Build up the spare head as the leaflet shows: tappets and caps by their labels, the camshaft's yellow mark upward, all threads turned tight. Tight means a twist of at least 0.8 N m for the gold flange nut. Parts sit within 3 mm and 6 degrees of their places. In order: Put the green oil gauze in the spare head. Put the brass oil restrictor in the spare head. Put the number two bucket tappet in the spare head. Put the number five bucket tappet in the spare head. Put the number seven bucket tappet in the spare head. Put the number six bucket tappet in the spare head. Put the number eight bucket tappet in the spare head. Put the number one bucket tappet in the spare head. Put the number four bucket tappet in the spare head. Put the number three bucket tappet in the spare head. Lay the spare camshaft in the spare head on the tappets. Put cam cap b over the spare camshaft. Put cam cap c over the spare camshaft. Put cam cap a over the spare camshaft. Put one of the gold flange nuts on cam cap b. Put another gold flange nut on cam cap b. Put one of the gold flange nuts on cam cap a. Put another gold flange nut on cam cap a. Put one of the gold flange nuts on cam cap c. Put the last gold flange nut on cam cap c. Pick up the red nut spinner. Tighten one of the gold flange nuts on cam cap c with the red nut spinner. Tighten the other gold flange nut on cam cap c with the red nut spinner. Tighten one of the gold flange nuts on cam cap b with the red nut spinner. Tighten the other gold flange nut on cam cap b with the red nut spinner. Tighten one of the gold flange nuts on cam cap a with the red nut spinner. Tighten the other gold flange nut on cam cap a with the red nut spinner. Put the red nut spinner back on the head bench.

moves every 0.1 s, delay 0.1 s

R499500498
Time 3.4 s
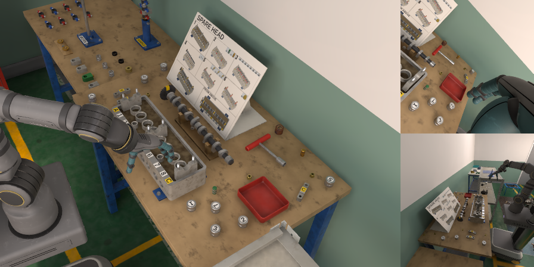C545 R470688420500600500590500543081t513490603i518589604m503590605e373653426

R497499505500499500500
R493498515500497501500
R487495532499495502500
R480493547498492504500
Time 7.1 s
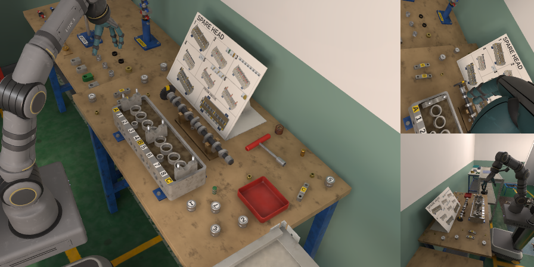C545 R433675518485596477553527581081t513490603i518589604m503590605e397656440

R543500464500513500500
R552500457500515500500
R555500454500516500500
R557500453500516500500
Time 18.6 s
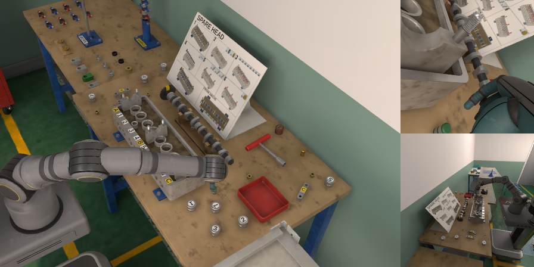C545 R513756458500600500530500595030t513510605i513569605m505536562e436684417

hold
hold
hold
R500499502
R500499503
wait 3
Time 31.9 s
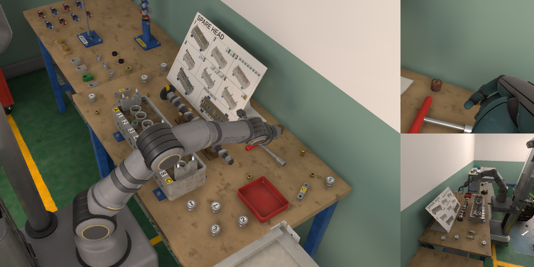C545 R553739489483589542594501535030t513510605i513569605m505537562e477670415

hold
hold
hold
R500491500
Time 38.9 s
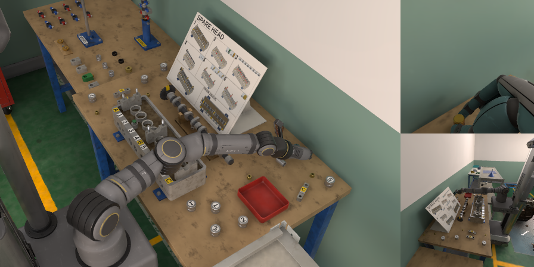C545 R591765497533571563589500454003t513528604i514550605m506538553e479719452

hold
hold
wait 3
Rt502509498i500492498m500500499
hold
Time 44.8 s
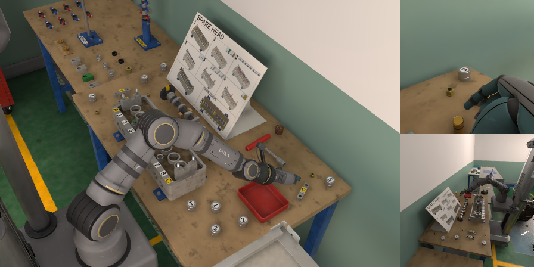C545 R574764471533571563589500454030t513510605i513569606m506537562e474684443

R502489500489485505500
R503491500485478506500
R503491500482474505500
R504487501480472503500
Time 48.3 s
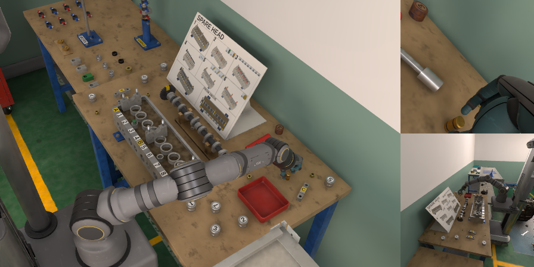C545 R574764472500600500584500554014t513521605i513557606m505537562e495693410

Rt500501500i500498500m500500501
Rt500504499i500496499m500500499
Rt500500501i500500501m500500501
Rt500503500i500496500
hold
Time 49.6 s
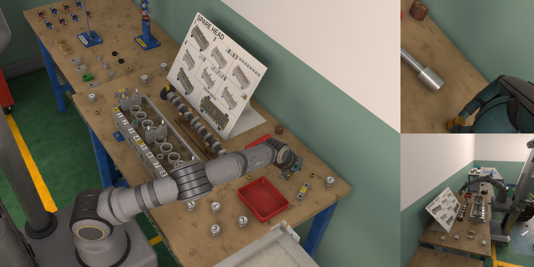C545 R574764472500600500584500554004t513526604i513549605m505537560e495693410

hold
Rm500500497
hold
hold
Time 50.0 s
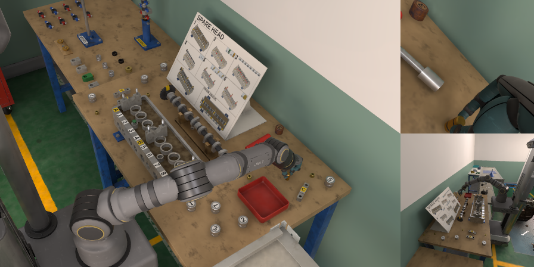C545 R574764472500600500584500554004t513527605i513549606m505537557e495693410

Rm500500498
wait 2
Rt501509497i502492497m500500498
hold
R500499500i501491497
R500497500m500501499
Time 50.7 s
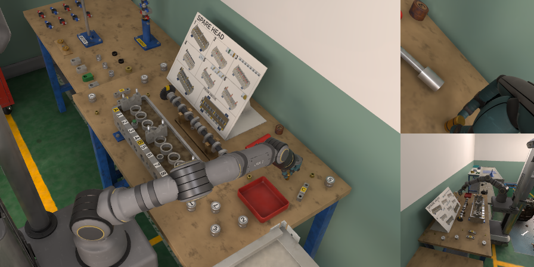C545 R574764472500600500584500554003t513527604i514549606m505537554e495693410

R499491500
R497482500501501500500
R488471500500506500500
R475462500500510500500e479461497
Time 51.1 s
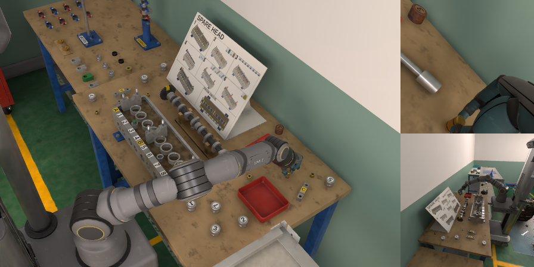C545 R573760472500600500585500553004t513527604i513549606m505538553e494690409

R460458500500515500500
R448460499500517500500
R440465499500519500500
R435469498500519501500
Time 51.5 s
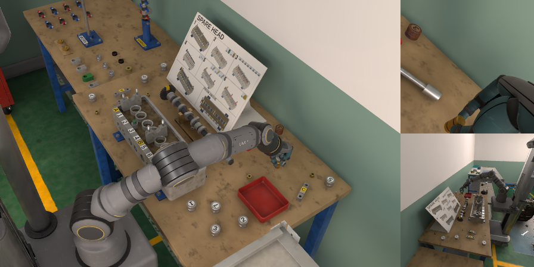C545 R562749473501600500592499540004t513527604i513549606m505538553e486678410

R433472498500520501500
R432474498500520501500
R431477499499520501500
R430479499499519501500
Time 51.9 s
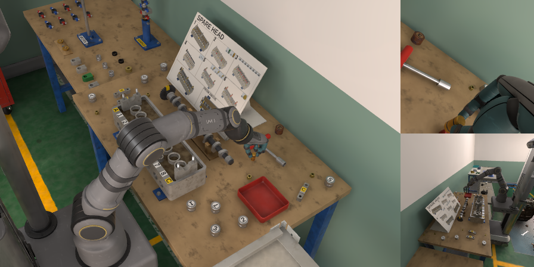C545 R541740473501600501598499520004t513527604i513549606m505538553e468663412

R429481499499519501500
R429482499499519500500
R429484500500519500500
R429485500499519501500
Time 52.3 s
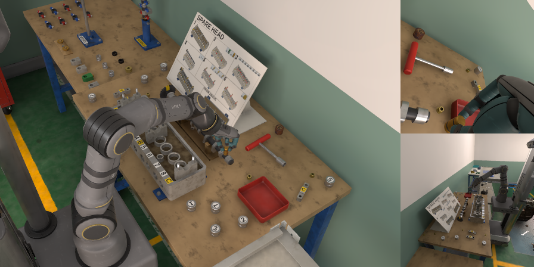C545 R519734474501600500600499500004t513527604i513549606m505538553e452656413

R428488500500519501500
R428490499499519501500
R427493499499519501500
R428497500499519501500
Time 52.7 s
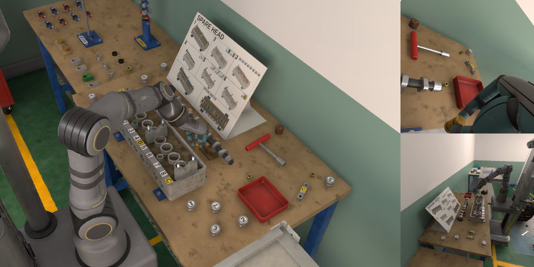C545 R494730474501600500597499477004t513527604i513549606m505538553e438654411

R430505500499519501500
R436513500499518501500
R453521499499514501500
R472524499500510501500
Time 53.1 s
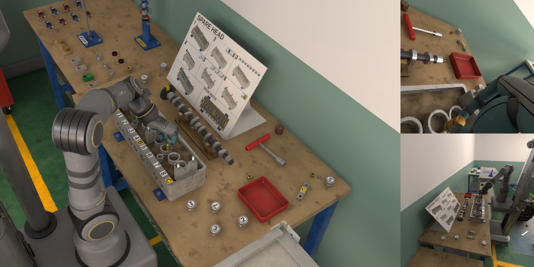C545 R473733474501600500591499458004t513527604i513549606m505538553e437654412

R488519500
R496511500
hold
hold
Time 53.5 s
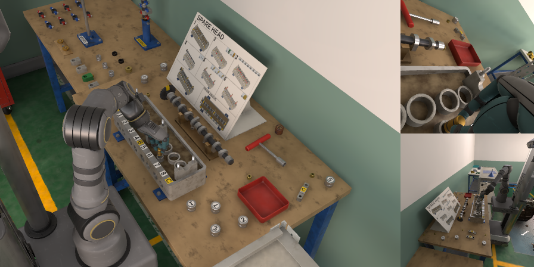C545 R470738475500600500589500454004t513527604i513549606m505538553e440654415

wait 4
R502500499
hold
hold
hold
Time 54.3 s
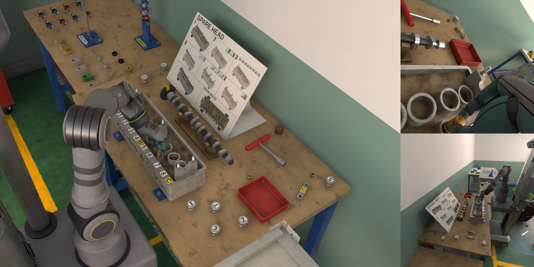C545 R470738474500600500589500454004t513527604i513549606m505538553e440654415

hold
R501502499
R502505499
R502508499
R501509499
R500509500
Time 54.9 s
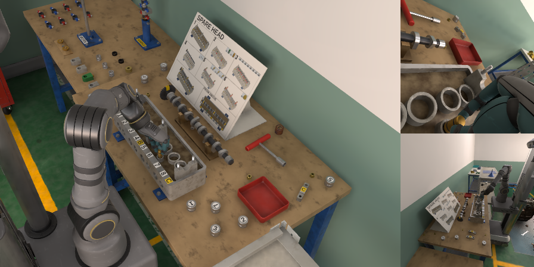C545 R471739474500600500589500454004t513527604i513549606m505538553e441654415

R500509500
hold
hold
hold
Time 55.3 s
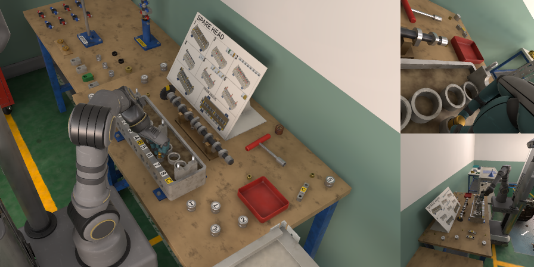C545 R470742474500600500589500454004t513527604i513549606m505538553e443655417

hold
Rt500506499i501493498
Rt500502499i500498499
Rt500499500i500501500
Rt500499500
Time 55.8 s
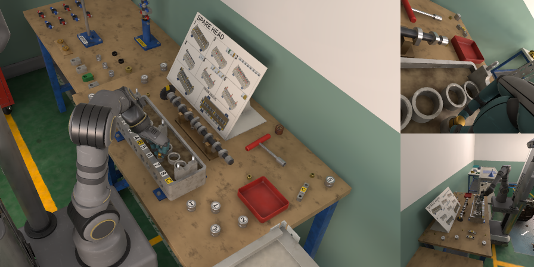C545 R470742474500600500589500454004t513527604i513549606m505538553e443655417

Rt500498500i500502500
Rt500498500i499502500
Rt500494500i499507500m500500501
Rt500489500i499512500m500500502
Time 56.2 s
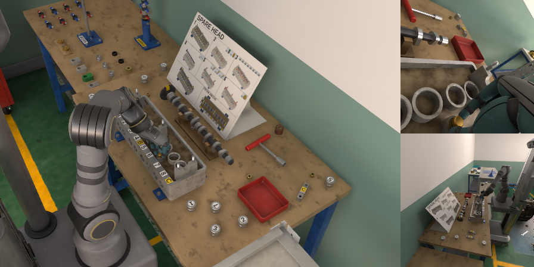C545 R470742474500600500589500454007t513525604i513551606m505538553e443655417

Rt500485500i500516499m500499503
Rt500482500i500518499m500499506
Rt500485500i500516500m500499506
Rt500491500i500510500m500499506
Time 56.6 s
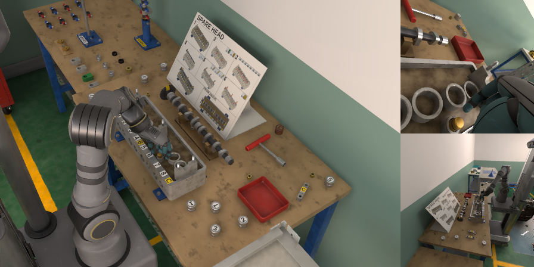C545 R470742474500600500589500454033t512508605i512570605m505537558e443655417

hold
hold
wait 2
R501498500
R501492500
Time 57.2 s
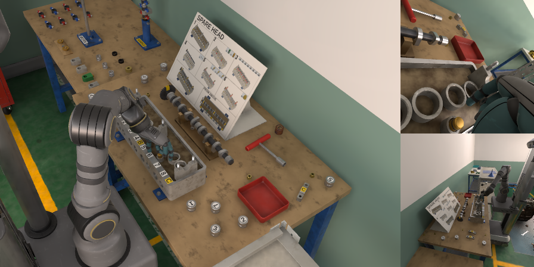C545 R470742474500600500589500454042t513502605i512577605m505536562e443655417

R502483499
R507471496
R514461491
R526459482
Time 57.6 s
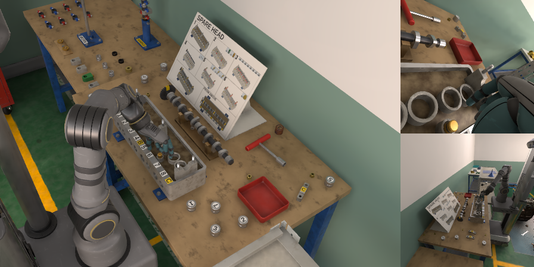C545 R471737474500600500589500454042t513502605i512577605m505536562e438654413

R538462473
R548471467e469500482
R554480463
R557489461
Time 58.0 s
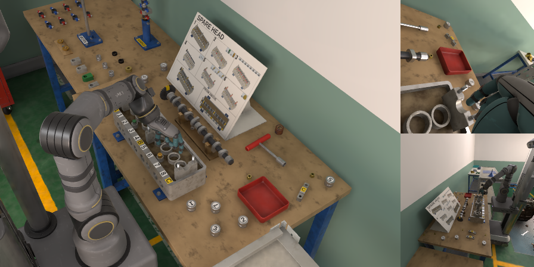C545 R483726466500600500589500454042t513502605i512577605m505536562e428653406

R558496460
R559502460
R558508460
R558513461
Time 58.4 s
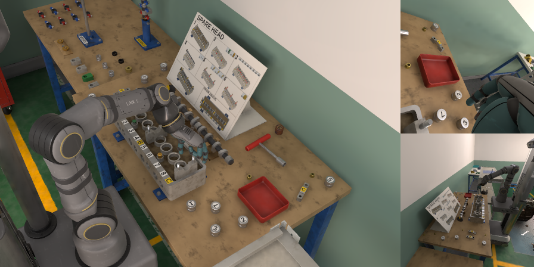C545 R498724455500600500589501454042t513502605i512577605m505536562e427653406

R557519462
R555524463
R553530464
R549537467
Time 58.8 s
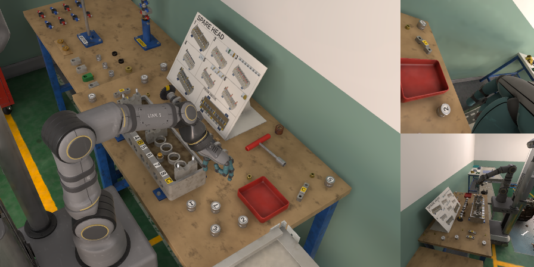C545 R515729442499600500589501454042t513502605i512577605m505536562e434653407

R544544470
R536552476
R528555482
R517551489
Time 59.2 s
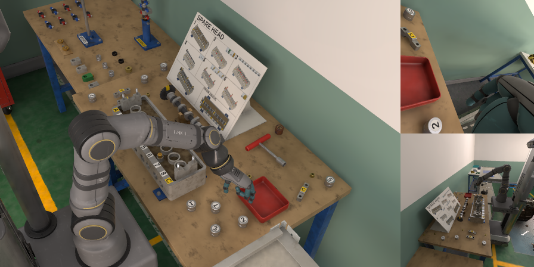C545 R530741432499600500589500454042t513502605i512577605m505536562e447654408

R509541495
R503527498
R501514500
hold
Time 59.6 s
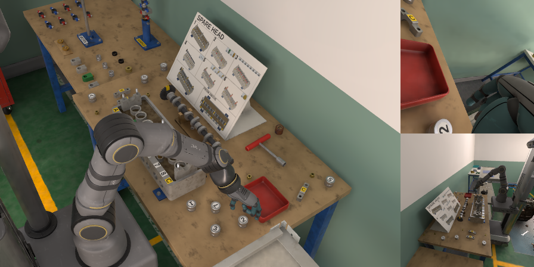C545 R534755429500600500589500454042t513502605i512577605m505536562e457657409

hold
hold
hold
hold
R500509499t500505500i500494500
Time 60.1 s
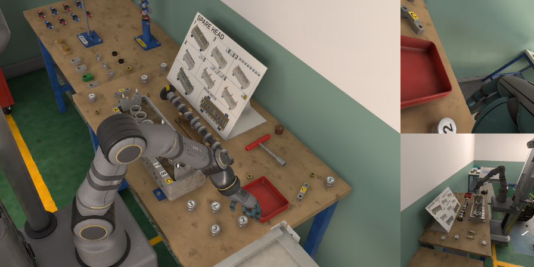C545 R534757429500600500589500454042t513502605i512577605m505536562e458658409

R500517499t500511500i500489500
R499523499t500511500i500488500
R500523500t500509500i500495500
R500516500t500501500i500496500
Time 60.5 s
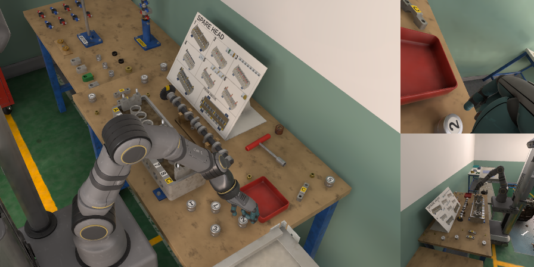C545 R534761429500600500589500454028t513511605i512566605m505536562e461659410

R500509500t500502500
Rt500502500
Ri501495500
Rt500501500i500499500
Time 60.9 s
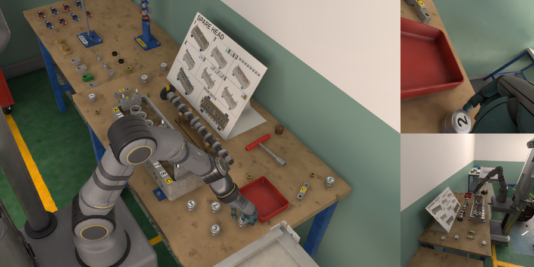C545 R534765429500600500589500454023t513514605i513563605m505536562e463660411

Rt500501500
Rt500503500i500497500
Rt500508500i500495500
Rt500511500
Rt500505500i500495500
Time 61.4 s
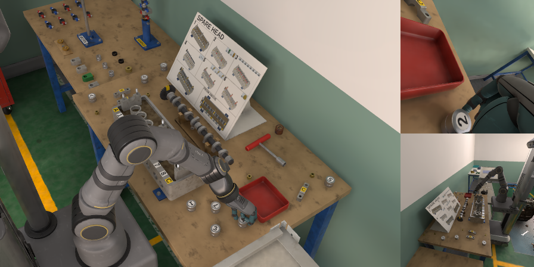C545 R534765429500600500589500454016t513519605i513559606m505536562e463660411

Rt500501499i500497499
Rt501503498i501492498m500500499
Rt501510497i501489497m500500497
Rt500501500i500500501m500501500
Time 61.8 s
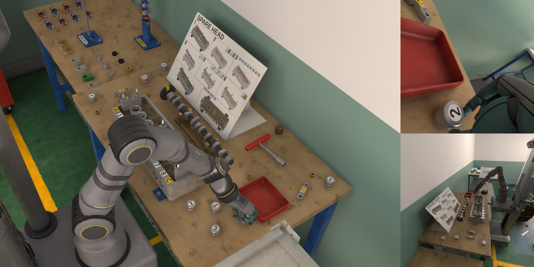C545 R534765429500600500589500454010t513523604i513554604m506536562e463660411

Rt500501501i500501501m500500501
Rt500497501
Rt500504500i500495499m500500499
Rt500499500i499500500m500500501
Rt500504499i500496499m500500499
